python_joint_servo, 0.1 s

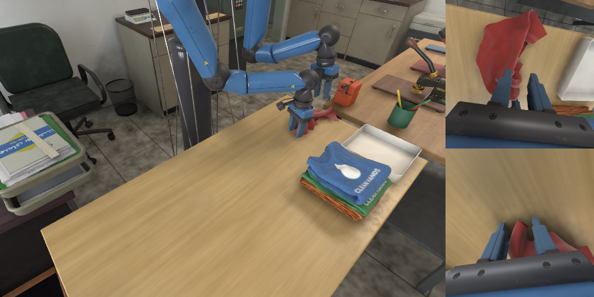R joints -50 18 76 0 -93 -22, 378 142 12, 0 0 -100, -95 30 0, 42. L joints 14 -10 129 2 -110 -103, 376 282 126, 16 0 -99, 99 0 16, 30. Torso joints 724. Base. Camera 801 -631 650, -56 50 -66, 66 75 0
right.servo_j([-0.876, 0.310, 1.319, -0.001, -1.625, -0.386])
right.gripper.move(0.042)
left.servo_j([0.251, -0.178, 2.254, 0.043, -1.919, -1.803])
left.gripper.move(0.030)
torso.move(0.724)
base.move(0.000, 0.000, 0.000)

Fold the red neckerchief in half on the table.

right.servo_j([-0.876, 0.307, 1.322, -0.001, -1.626, -0.387])
right.gripper.move(0.033)
